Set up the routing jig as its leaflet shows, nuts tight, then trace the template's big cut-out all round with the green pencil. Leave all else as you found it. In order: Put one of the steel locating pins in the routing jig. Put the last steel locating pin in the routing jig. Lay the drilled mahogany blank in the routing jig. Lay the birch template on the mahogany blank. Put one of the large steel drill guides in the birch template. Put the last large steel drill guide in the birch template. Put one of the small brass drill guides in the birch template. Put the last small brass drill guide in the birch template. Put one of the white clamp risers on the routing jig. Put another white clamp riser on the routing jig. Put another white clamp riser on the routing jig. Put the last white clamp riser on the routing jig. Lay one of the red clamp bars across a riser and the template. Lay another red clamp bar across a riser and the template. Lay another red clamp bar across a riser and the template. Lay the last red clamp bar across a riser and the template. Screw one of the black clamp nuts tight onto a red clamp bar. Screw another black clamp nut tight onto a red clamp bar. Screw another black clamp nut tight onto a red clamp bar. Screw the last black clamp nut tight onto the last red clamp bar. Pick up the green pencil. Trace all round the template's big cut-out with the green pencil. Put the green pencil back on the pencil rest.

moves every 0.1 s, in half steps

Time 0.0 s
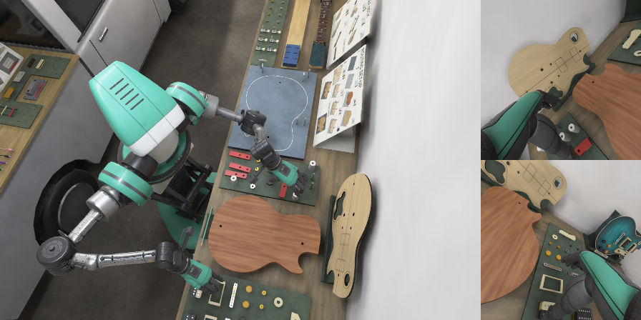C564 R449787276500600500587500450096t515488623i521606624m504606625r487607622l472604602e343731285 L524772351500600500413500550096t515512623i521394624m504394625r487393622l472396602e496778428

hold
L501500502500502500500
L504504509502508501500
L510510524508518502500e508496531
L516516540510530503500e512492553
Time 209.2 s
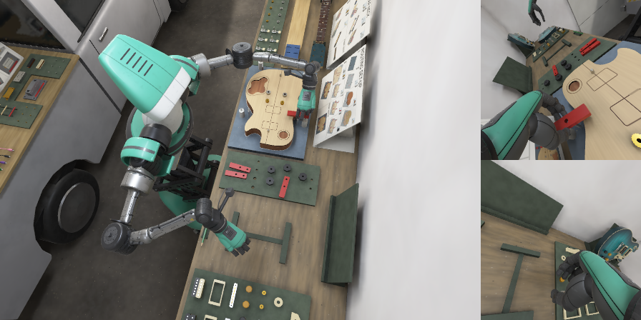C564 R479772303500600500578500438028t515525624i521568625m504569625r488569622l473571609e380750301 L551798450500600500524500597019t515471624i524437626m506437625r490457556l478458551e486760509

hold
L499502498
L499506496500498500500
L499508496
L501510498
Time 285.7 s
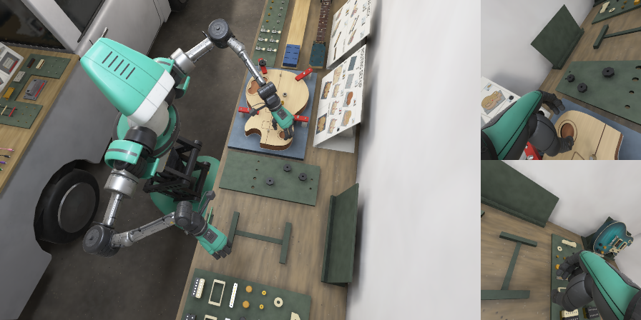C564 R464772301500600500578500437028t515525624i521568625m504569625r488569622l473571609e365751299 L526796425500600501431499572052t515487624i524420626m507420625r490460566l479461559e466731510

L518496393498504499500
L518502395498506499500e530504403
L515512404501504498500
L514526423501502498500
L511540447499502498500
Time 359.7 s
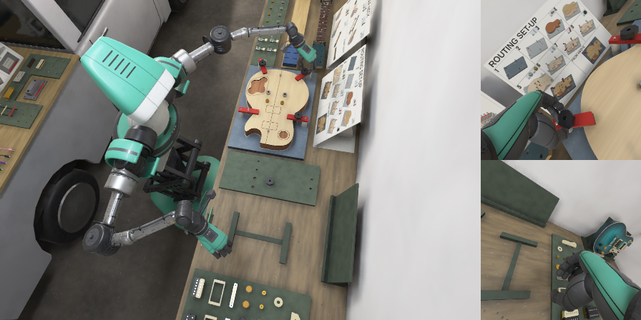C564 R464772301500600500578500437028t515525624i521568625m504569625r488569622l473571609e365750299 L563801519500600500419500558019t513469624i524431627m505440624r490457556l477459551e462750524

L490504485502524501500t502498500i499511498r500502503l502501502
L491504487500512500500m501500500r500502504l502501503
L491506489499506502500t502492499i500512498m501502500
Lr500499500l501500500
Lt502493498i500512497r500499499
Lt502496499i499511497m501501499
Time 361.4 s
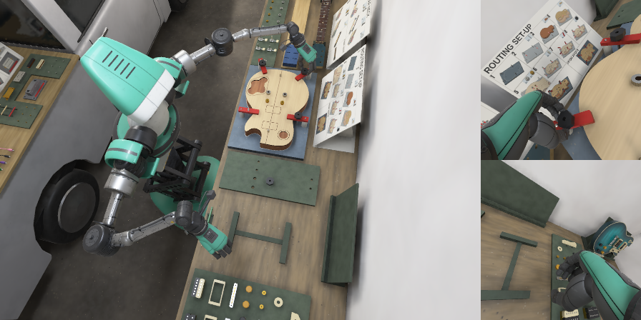C564 R464772301500600500578500438028t515525624i521568625m504569625r488569622l473571609e365750299 L563801519501600500422501563021t513470625i524430627m506438625r490459560l478460554e464751521

Lt502496499m501501500r500500501l501500501
Lt502497499i500510498r499500502l501500502
hold
Lt501497500r500500502l501500502
Lt501497500r500500502
hold
Lm501500500r500500502l500501501
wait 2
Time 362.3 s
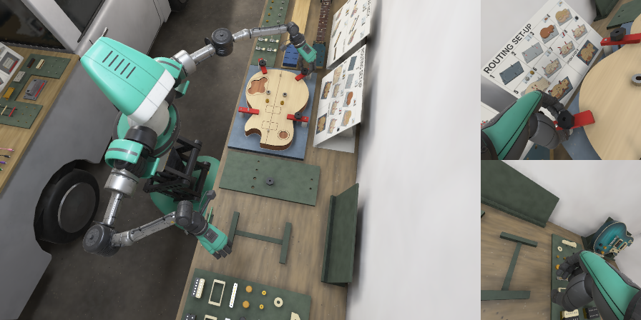C564 R464772301500600500578500438028t515525624i521568625m504569625r488569622l473571609e365750299 L563801519501600500422501563023t514472625i524430627m506437626r490459564l478461558e464751521

Lt502497499l501500501
hold
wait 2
Lt502494499i499510498m500503499
Lt502491498i499511497m500505498r500500498l500499498
Lt502490498r500500497
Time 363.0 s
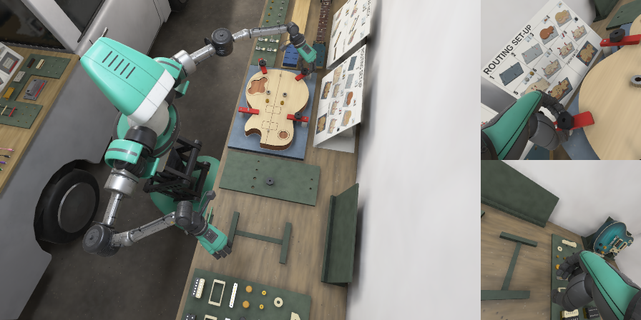C564 R464772301500600500578500437028t515525624i521568625m504569625r488569622l473571609e365750299 L563801518501600500422501563024t513472624i523431627m506435626r490459564l478461558e464751521

Ll501500497
Lt503489498i500513497m500506498r500500497l501499498
Lt503486497i500515497m500508498r500500497l501499498
Lt503486497l500499498
Lt503489497i499515496m501504498r499500497l500500498
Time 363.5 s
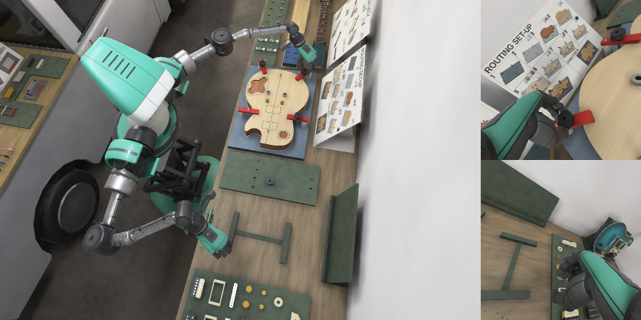C564 R464772301500600500578500438028t515525624i521568625m504569625r488569622l473571609e365750299 L563801519501600500422500563018t513468624i525430627m505440625r490459559l478459554e464751521

Lt503493499i498514497m501502499l500500498
Lt502495499i498513497m501500499r500499498l500499498
Lt502496499i499512497m501500500r500498500l501500499
Lt502497499i499511497r500499501l501500501
Lt502498500i500511498r500500503l501501502
Lt502496500i499511498r500501503l501501503
Lt502492498i499512497m501503499l501501501
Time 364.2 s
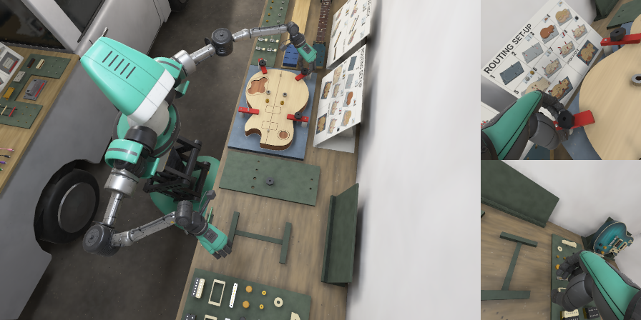C564 R464772301500600500578500438028t515525624i521568625m504569625r488569622l473571609e365750299 L563801519501600500422500563021t514471624i524430627m506438625r490458559l478460554e464751521

Lt502492498i499512497r499500499l501500499
Lt502494499m501502500
Lt502494499l501499499
Lt502492498i499513497m500503499
Lt502493499i499512498m500502499r500499499l500499499
Lt502494499
Ll501500500
Lt502496499i499511497m501501499
Lt502497500m501501500r500501501l501501502
Li500510498m501500500r500501502
Lt502495500i500511498m501501500r500501503l501501502
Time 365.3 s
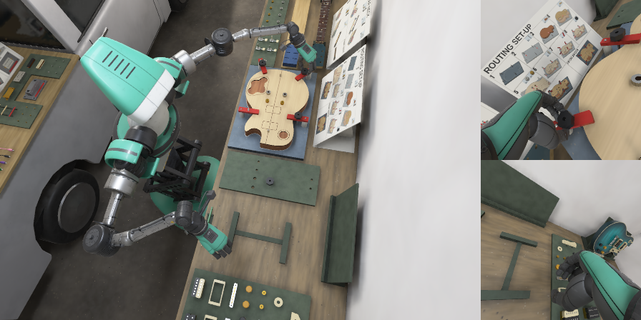C564 R464772301500600500578500438028t515525624i521568625m504569625r488569622l473571609e365750299 L563801519501600500422500563022t513471625i524430627m505438625r490459560l478460555e464751521

L496496499500500500500t502492499i500512498m501502499r500500501l501500500
L497496497r500499499
Lt502493498l501499498
Lm501503499
Lr500500499
hold
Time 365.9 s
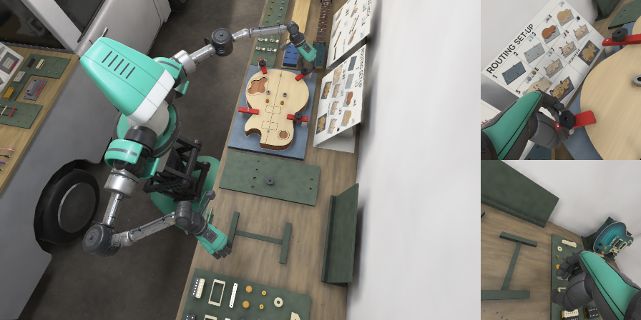C564 R464772301500600500578500437028t515525624i521568625m504569625r488569622l473571609e365750299 L563800519501600500422501562019t514469624i525431627m506439625r490458559l478459553e464751521

L498498499500500500500
hold
hold
hold
hold
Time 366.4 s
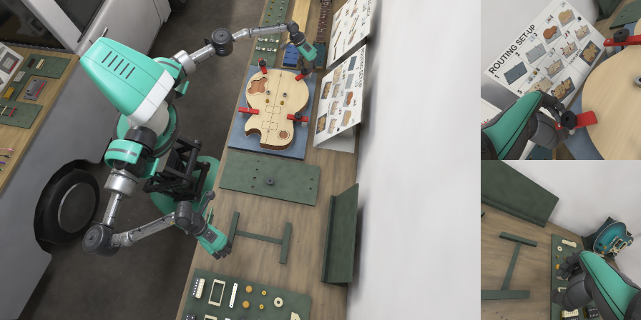C564 R464772301500600500578500437028t515525624i521568625m504569625r488569622l473571609e365750299 L564799519502600500421501562019t514469624i525431627m506440624r490458559l478459553e464750521

hold
Lt501497499i498506498m500499500r500500501l500501501
Lt500501500i499502499m500498500r500501503l500501503
Lt501504500i499500499m500494501r500501504l500501504
Lt501507500i499498499m500491501r500501504
Lt501511500i499495499m501487501r500501503l501500503
Lt501514500i499491499m501484500r499500503
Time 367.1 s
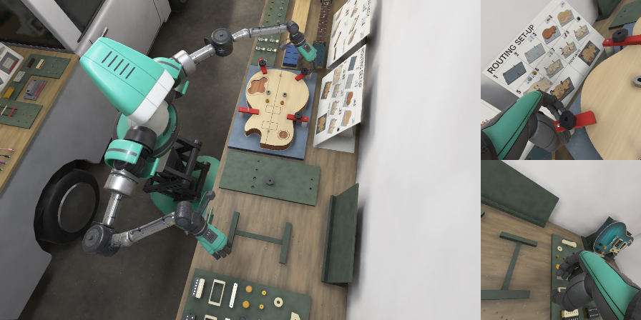C564 R464772301500600500578500437028t515525624i521568625m504569625r488569622l473571609e365750299 L563800519501600500422501562033t514477624i524426626m506431625r491460564l478461558e464751521

Lt500510500i500493499
hold
L500498500t500502500i500499500r500500501l500501501
hold
hold
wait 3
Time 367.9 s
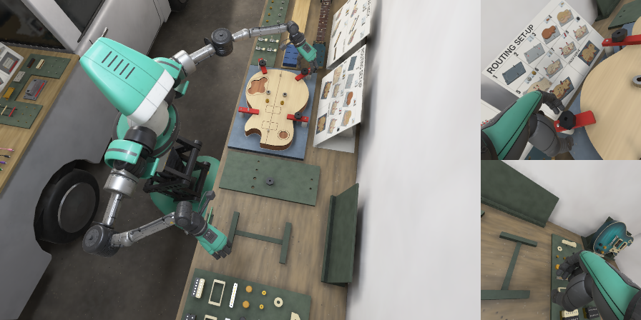C564 R464772301500600500578500438028t515525624i521568625m504569625r488569622l473571609e365750299 L563800519501600500422501562053t515487624i524419625m507419625r490460566l478461560e464751521

L493490488499506502500
L483476464501508504500
L474472438501506502500
L466482417500506500500
L461496405500506500500
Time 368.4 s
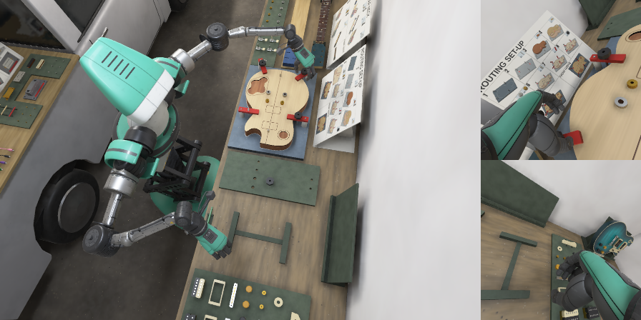C564 R464772301500600501578500437028t515525624i521568625m504569625r488569622l473571609e365750299 L557795504500600501425499567053t515487624i524419625m507419625r490460566l478461560e459748527

L462502402499506502500e482492520
L464502400498508501500e487490511
L465502398498508499500e494492505
L464500400500508500500e501492498
L462500402500506500500e506492493
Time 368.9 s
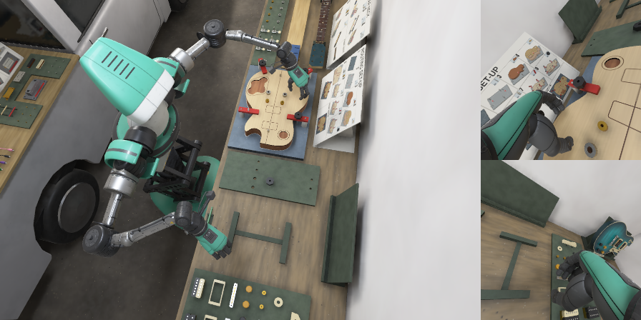C564 R464772301500600500578500438028t515525624i521568625m504569625r488569622l473571609e365750299 L547796476500600501430499571053t515487624i524419625m507419625r490460566l478461560e456746530

L464496400498506499500
L462496402498508501500
L464498402499508502500
L466500401500506500500e520488474
L466500401500506500500e524484467
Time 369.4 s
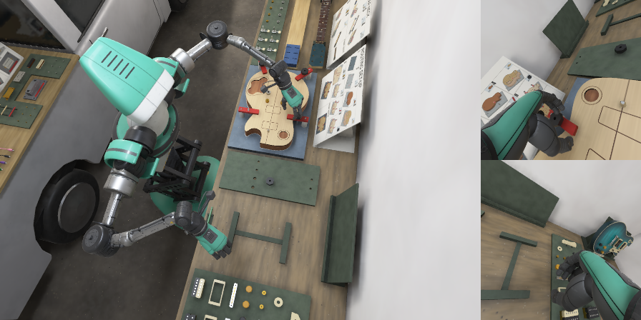C564 R464772301500600500578500437028t515525624i521568625m504569625r488569622l473571609e365750299 L537796449500600501434499575053t515487624i524419625m507419625r490460566l478461560e460744525

L464498402500506500500e525486464
L464496402500508500500e524484461
L464496402498508499500
L462496402498506499500
L464498402500506500500
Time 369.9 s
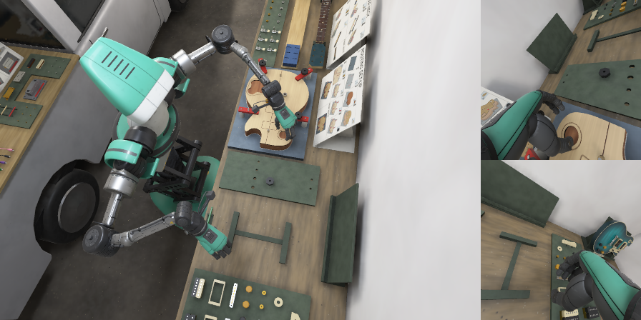C564 R464772301500600500578500437028t515525624i521568625m504569625r488569622l473571609e365750299 L528795422500600501439499579053t515487624i524419625m507419625r490460566l478461560e467740513

L466500403500508500500e526488439
L466500401500506500500e524484432
L466500401498506499500e520486431
L464502400498506499500
L462502402500506500500
